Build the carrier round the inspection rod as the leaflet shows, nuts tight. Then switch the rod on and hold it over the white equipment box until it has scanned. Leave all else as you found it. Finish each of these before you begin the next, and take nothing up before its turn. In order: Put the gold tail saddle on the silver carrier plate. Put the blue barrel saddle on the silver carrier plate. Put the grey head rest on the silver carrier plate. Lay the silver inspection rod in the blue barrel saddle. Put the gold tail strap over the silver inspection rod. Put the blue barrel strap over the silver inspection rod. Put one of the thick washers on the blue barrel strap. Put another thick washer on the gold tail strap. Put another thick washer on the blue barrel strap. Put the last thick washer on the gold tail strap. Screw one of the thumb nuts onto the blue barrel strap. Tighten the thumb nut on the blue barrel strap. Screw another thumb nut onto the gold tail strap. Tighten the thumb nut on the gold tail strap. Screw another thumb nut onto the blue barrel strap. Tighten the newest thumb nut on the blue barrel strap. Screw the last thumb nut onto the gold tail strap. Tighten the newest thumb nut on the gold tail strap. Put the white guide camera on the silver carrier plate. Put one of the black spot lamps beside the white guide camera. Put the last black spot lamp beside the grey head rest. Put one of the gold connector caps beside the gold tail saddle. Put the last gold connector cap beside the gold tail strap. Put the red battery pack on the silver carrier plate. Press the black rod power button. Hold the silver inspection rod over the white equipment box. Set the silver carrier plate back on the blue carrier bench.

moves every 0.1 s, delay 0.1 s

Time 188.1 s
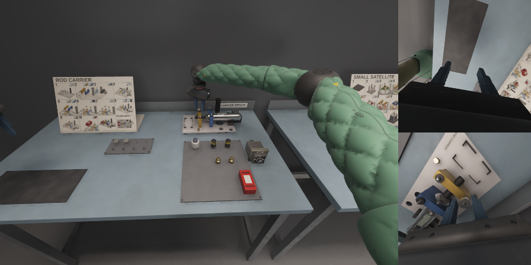C538 R500617450500600500408500540033e592548363 L341586343500600500493500600062e306552222 E500538

R501498499500445500500e491506502
R501498499500445500500
R501498499500456500500
R502500498500479500500
hold
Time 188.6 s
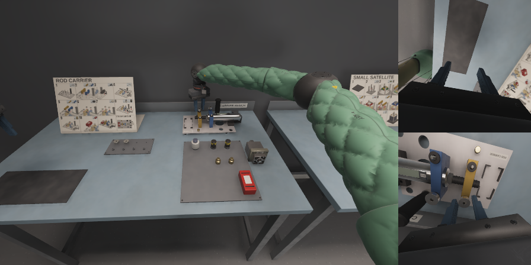C538 R500617451500600500415500448033e592550363 L341586343500600500493500600062e306552222 E500538

R501498499
hold
R501498499500499500467
R501499499500497500500
R501499499500509500500
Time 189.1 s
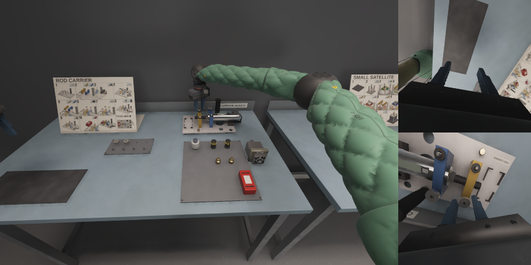C538 R500617450500600500417500443033e592550363 L341586343500600500493500600062e306552222 E500538

R501499499500532500500
R501499499500548500500
R501499499501553500500e490499502
R501499499501554500500
R501499499500553500500
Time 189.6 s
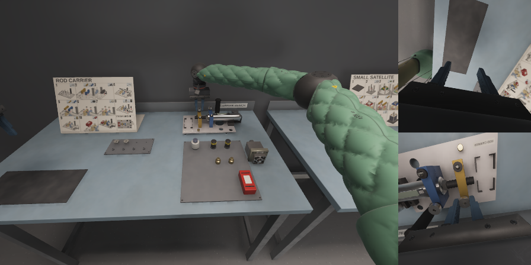C538 R500617451500600500400500500023e592549363 L341586343500600500493500600062e306552222 E500538

R501499499500554500500
R501499499500553500500e489499502
R501499499500553501500
R501499499500554500500
R501499499500554500500
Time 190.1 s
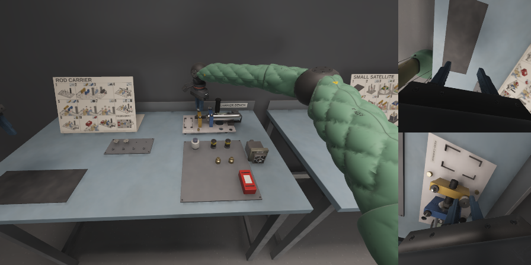C538 R500617451500600500446500584023e591546363 L341586343500600500493500600062e306552223 E500538

R501499499501554500500
R501499499501554500500
R501499499500553500500e490497501
R501499499500553500500
R501499499501554500500
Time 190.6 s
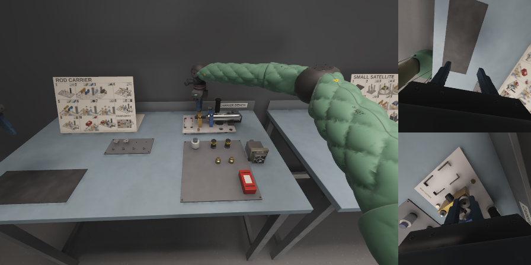C538 R500617451500600500543500590023e591544363 L341586343500600500493500600062e306552223 E500538

R501499499501554500500
R501499498500553500500
R501499498500553500500
R501499498500555500500e488497502
R501499498500557500500
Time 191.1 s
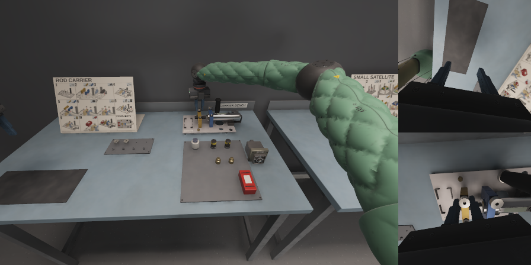C538 R500617451500600500599500512023e590541362 L341586343500600500493500600062e306552222 E500538

R501499498500556500500
R501499499500555500500
R501499499500555500500
R501499499500556500500
R501499499500555500500e487497502
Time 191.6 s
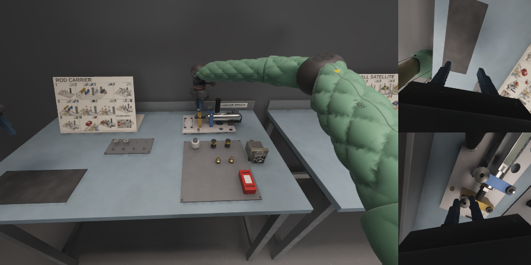C538 R500617451500600500559500419023e589537362 L341586343500600500493500600062e306552223 E500538

R501499499500556500500
R501499498500556500500
R501499499500545500510e485493501
hold
R501499499500493500500
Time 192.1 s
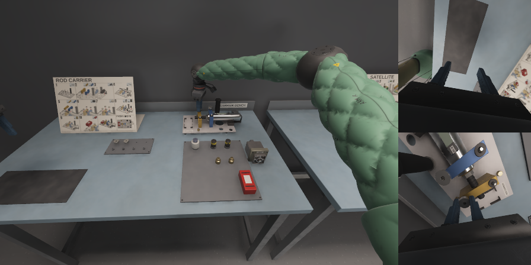C538 R500617451500600500465500406023e586532362 L341586343500600500493500600062e306552223 E500538

R501499499500467500500
R502498499500450500500
R501498498500444500500e495514503
R501498498501444500500
R501498498500445500500
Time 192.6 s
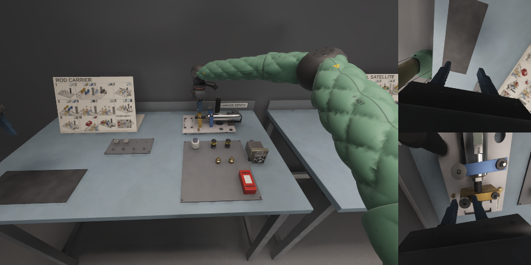C538 R500618450500600500524500403033e588534362 L342586343500600500493500600062e306552222 E500538

R502498499500445500500
R501499499500444500500
R501499499500446500500e492511503
R501498499500446500500
R501498499500445500500
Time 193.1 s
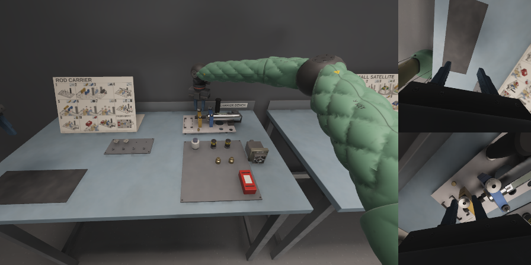C538 R500617450500600500596500472033e589538362 L341586343500600500493500600062e306552222 E500538

R501499499500444500500
R501499499500445500500
R501498499500445500500
R501498499500444500500e491509503
R501499498500445500500
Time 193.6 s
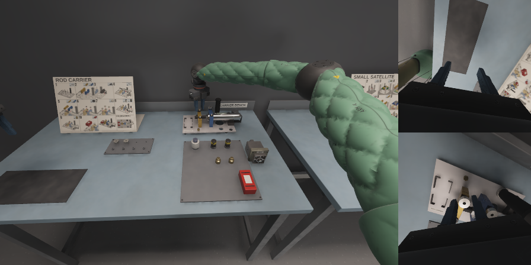C538 R500617451500600500572500569033e590542362 L341586343500600500493500600062e306552222 E500538

R501499498500445500500
R501499499500445500500
R501498499500445500500
R501498499500444500500
R501498499500444500500e492508502
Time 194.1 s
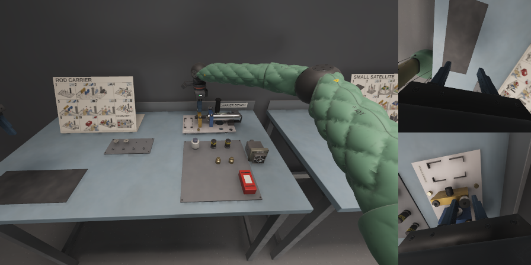C538 R500617450500600500478500597033e591545363 L341586343500600500493500600062e306552222 E500538

R501498499500445500500
R501499499500446500500
R501499499500446500500
R501498499500446500500
R501498499500445500500e489504503
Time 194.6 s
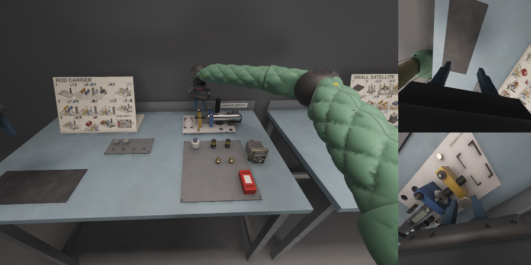C538 R500617451500600500404500529033e592548363 L341586343500600500493500600062e306552222 E500538

R501499499500444500500
R501498499500450500500
R501498498500470500500
R501498499500491500500
R501499499
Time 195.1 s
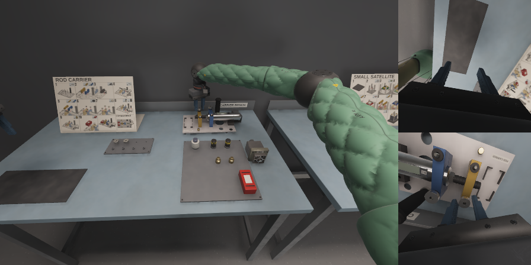C538 R500617450500600500416500445033e592549363 L341585343500600500493500600062e306552222 E500538

hold
hold
R501498499500500500467
R501498499500498500500
R501498499501500500500
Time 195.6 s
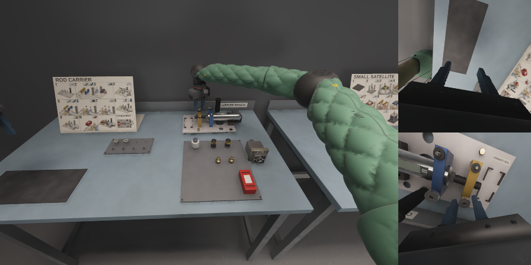C538 R500617451500600500417500444024e592549363 L341585343500600500493500600062e306552222 E500538

R501498498501520500500
R501498498500541500500
R501498498500552500500
R501498498500554500500
R501498498500554500500
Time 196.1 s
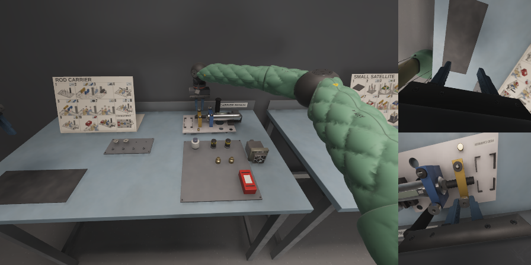C538 R500617450500600500400500500022e592548362 L341585343500600500493500600062e306552222 E500538

R501498498500553500500e488499503
R501498498500553500500
R501498498500554500500
R501498498500553500500
R501498498500553500500
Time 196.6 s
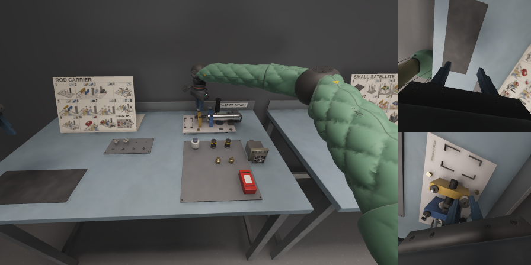C538 R500617450500600500447500585022e591546362 L341586343500600500493500600062e306552222 E500538

R501498498500553500500e489498502
R501498499500554500500
R501499499500553500500
R501499499501553500500
R501499499501553500500
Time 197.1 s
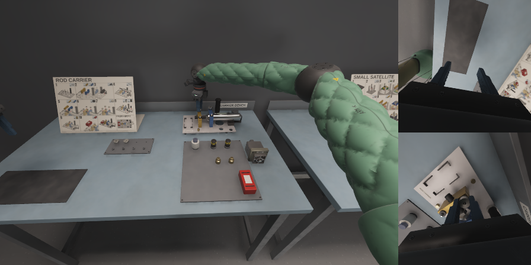C538 R500617451500600500543500590022e591544363 L341586343500600500493500600062e306552222 E500538

R501499499501553500500e489497502
R501499499501553500500
R501499499501553500500
R501499499500555500500
R501499499500555500500
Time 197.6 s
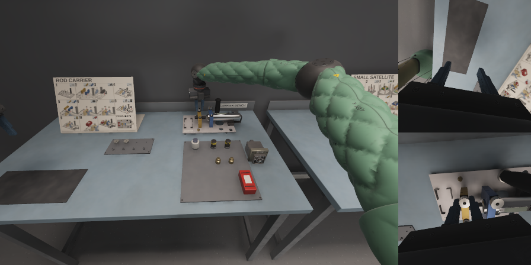C538 R500618451500600500599500512022e590541362 L341586343500600500493500600062e306552223 E500538

R501499499500556500500e487496502
R501499499500557500500
R501499499500557500500
R502499499500556500500
R502499499500556500500
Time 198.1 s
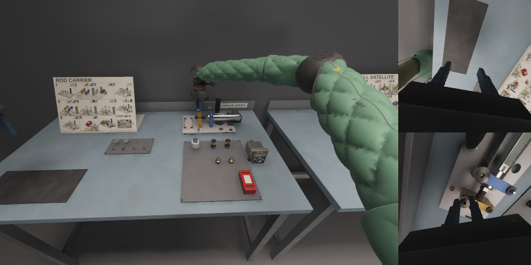C538 R500618451500600500560500420022e588536362 L341586343500600500493500600062e306552223 E500538

R502499499500557500500
R502499499500555500500
R502499499500554500511e486496502
R501499499500532500500
R501499499500508500500
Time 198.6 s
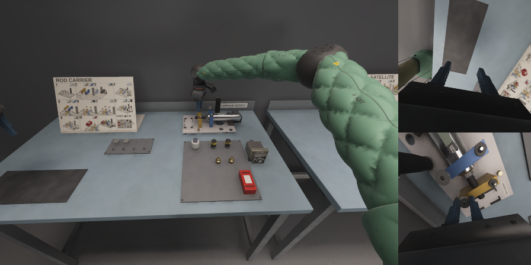C538 R500618451500600500464500407022e587532362 L342586343500600500493500600062e306552223 E500538

R501498499500479500500
R501498498501456500500
R501498498500446500500
R501498499500446500500
R501498499500444500500
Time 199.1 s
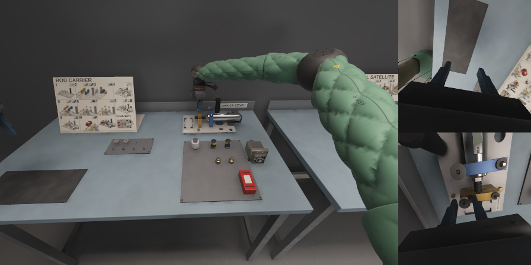C538 R500618450500600500524500403033e588534362 L341586343500600500493500600062e306552222 E500538

R502499499501445500500
R501498499500444500500e492511503
R501498499500445500500
R500498498500446500500
R502499498500445500500
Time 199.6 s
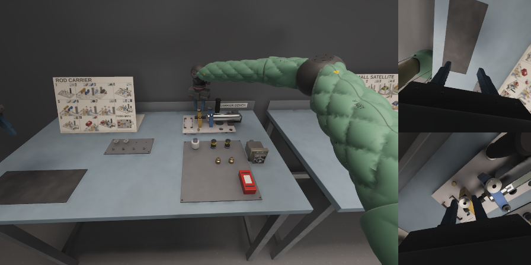C538 R500618451500600500596500471033e589538362 L341586343500600500493500600062e306552222 E500538

R501499499500444500500
R501498499501445500500
R501498499501445500500
R501499499500444500500e491510503
R500499498499445500500
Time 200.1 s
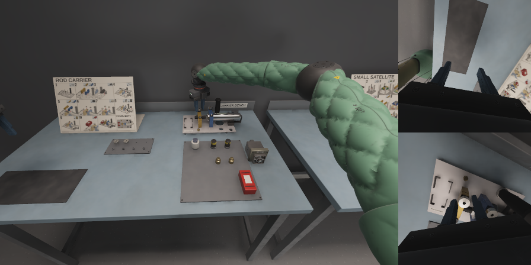C538 R500618451500600501573500568033e591543362 L341586343500600500493500600062e306552222 E500538

R501499498500444500500
R501499499500444500500
R501498500500444500500
R501498499500444500500e490507503
R501498499500444500500
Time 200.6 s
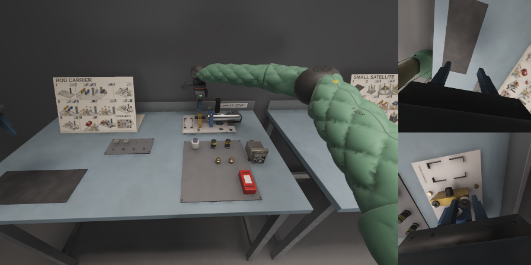C538 R500618451500600500477500597033e591546363 L341586343500600500493500600062e306552222 E500538

R501498499500446500500
R501499498500444500500
R502499499500445500500
R501498499500444500500
R501498499500445500500
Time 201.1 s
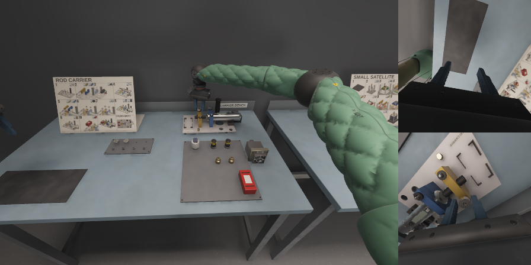C538 R500618451500600500404500529033e592548363 L341586343500600500493500600062e306552222 E500538

R501499499500445500500e491506502
R501499499500446500500
R501498499500459500500
R501499498500481500500
hold
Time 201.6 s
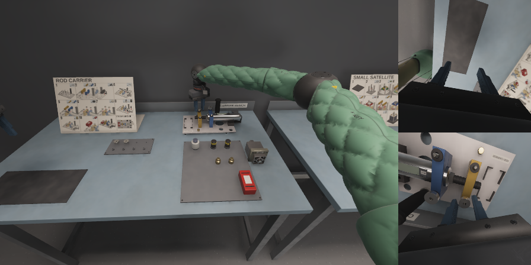C538 R500618451500600500417500445033e592550363 L341586343500600500493500600062e306552222 E500538

R501498499
R501498499500501500467
R501498499500499500500
R501498499500497500500
R501499499500511500500
R501499499500534500500
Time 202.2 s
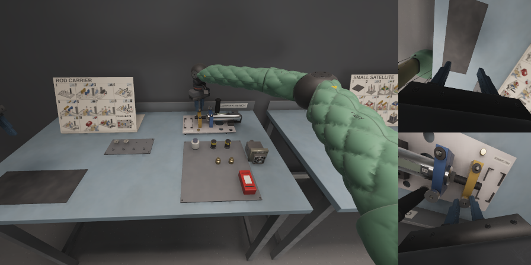C538 R500618450500600500418500442023e592550363 L341586343500600500493500600062e306552222 E500538

R501499499500549500500
R501499499500554500500e489498502
R501499499501553500500
R501499499501553500500
R501499499500553500500
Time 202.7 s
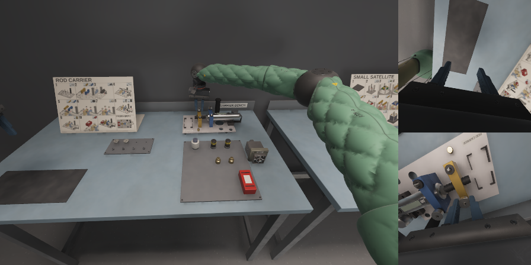C538 R500618451500600500402500522023e591547363 L341586343500600500493500600062e306552223 E500538

R501499499500553500500
R501499499500553500500
R501499499500553500500
R501499499501553500500e490499502
R501499499501554500500
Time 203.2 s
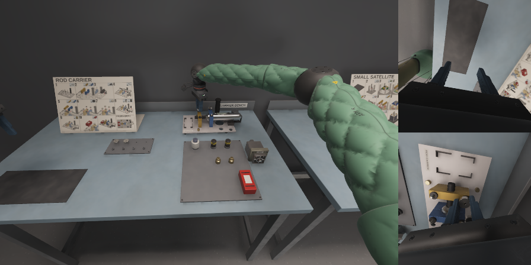C538 R500618451500600500466500594023e591546363 L341586343500600500493500600062e306552223 E500538

R501499499500553501500
R501499499500553501500
R501499499500554500500e488496502
R501499499500553500500
R501499499501553500500
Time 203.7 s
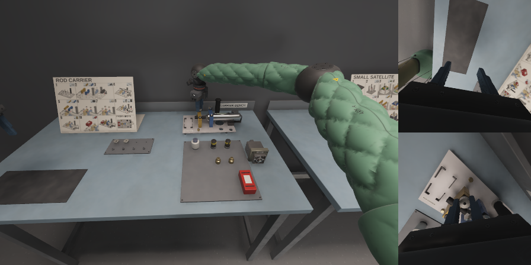C538 R500618451500600500562500579023e590543363 L341586343500600500493500600062e306552223 E500538

R501499499500554500500
R501499499500555500500
R501499499500556500500
R501499499500555500500
R501499499500557500500
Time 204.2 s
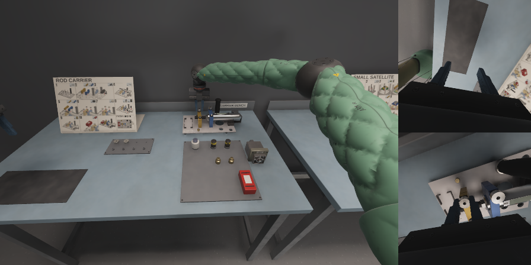C538 R500618451500600500599500489022e590540362 L341586343500600500493500600062e306552223 E500538

R501499499500557500500e487496502
R501499499500555500500
R501499499500556500500
R502499499500556500500
R502499499500557500500
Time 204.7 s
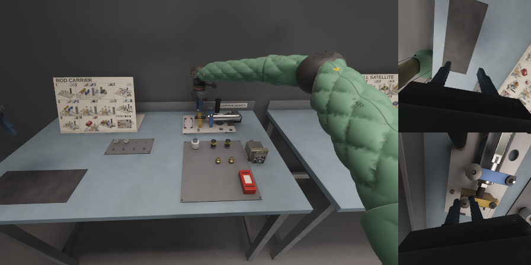C538 R500618451500600500539500408022e588536362 L341586343500600500493500600062e306552223 E500538

R501499499500557500500
R501499499500542500511
hold
R501499499500489500500e491505502
R501498499500464500500
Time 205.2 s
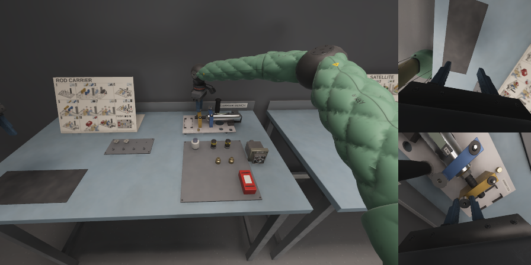C538 R500618451500600500461500408033e587533362 L341586343500600500493500600062e306552223 E500538

R501497498500449500500
R501498498500444500500
R501498499500444500500
R501499499500444500500
R502499499500444500500
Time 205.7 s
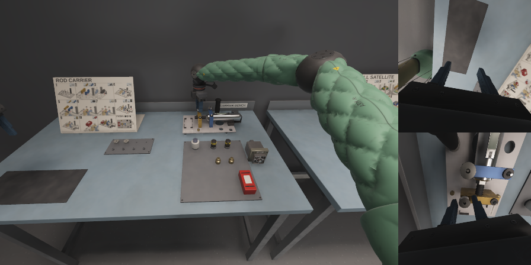C538 R500618451500600500546500411033e588536362 L341586343500600500493500600062e306552222 E500538

R502498499501444500500
R501498499500445500500e493511502
R501499498500444500500
R500499498500445500500
R501498499500446500500
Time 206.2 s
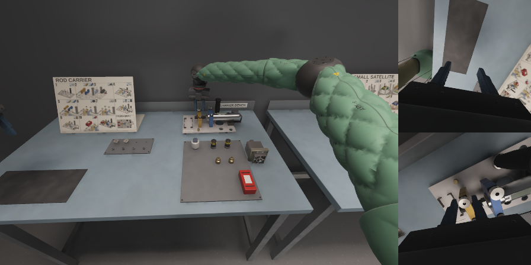C538 R500618450500600500600500497033e590540362 L341586343500600500493500600062e306552222 E500538

R501498499500445500500
R501499499500444500500e492508502
R501499499500444500500
R501498499500445500500
R501499498500443500500
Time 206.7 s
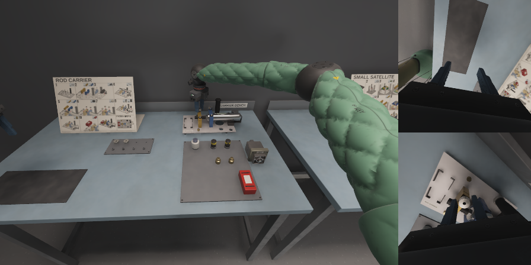C538 R500618451500600500554500584033e591543362 L341586343500600500493500600062e306552222 E500538

R501498499500444500500
R501498499500445500500
R501499499500445500500
R501499499500444500500
R501499499500445500500e490508503
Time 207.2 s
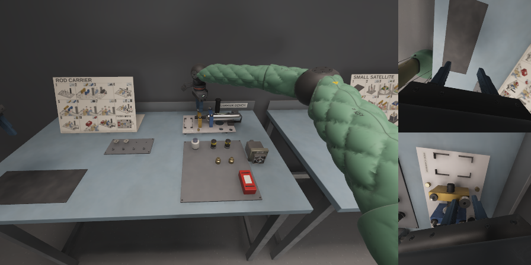C538 R500618450500600500453500588033e592547363 L341586343500600500493500600062e306552222 E500538

R501498499500444500500
R501497499500444500500
R501498498500445500500
R501499499500453500467
R501499499500473500500
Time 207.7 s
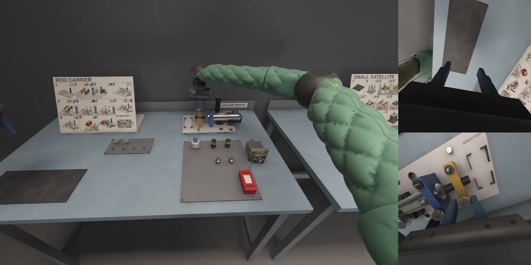C538 R500618450500600500400500503033e592549363 L341586343500600500493500600062e306552222 E500538

R501499499500489500500
hold
hold
hold
hold
R501498499500522500500e488499503
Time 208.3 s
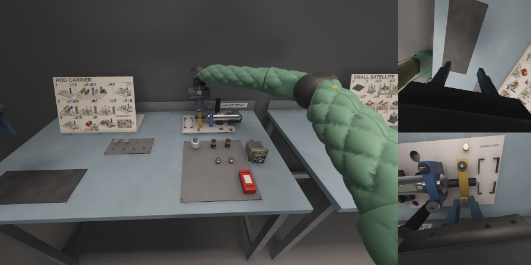C538 R500618451500600500402500478023e592550363 L341586343500600500493500600062e306552222 E500538

R501498499500545500500
R501498499500554500500
R501498499500554500500
R501498499500553500500
R501498499500554500500
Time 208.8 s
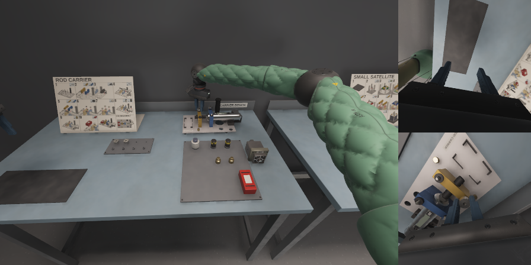C538 R500618451500600500418500557023e592548363 L341586343500600500493500600062e306552223 E500538

R501498499500555500500e489498502
R501498499500553500500
R501498499500553500500
R501498499500554500500
R501498499500554500500
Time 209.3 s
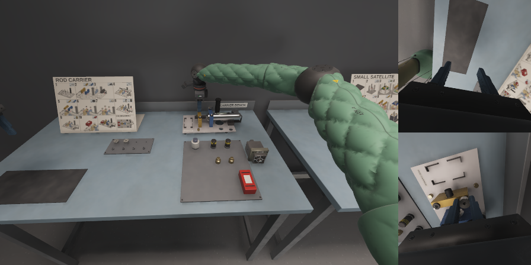C538 R500618451500600500505500600023e591545363 L341586343500600500493500600062e306552222 E500538

R501498499500554500500
R501498499500554500500e488496502
R501498499500554500500
R501498499500554500500
R501498499500555500500e487495502
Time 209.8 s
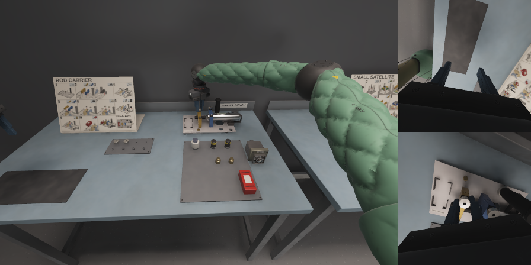C538 R500618451500600500587500549023e590542363 L341586343500600500493500600062e306552222 E500538

R501498499500555500500
R501498499501554500500e487494502
R501498499501554500500
R501498498500495500500
hold
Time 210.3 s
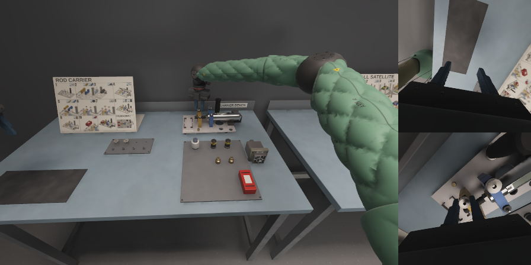C538 R500618451500600500592500461024e589536362 L341586343500600500493500600062e306552223 E500538

hold
hold
hold
R501498499500523500500e487497502
R501498499500544500515
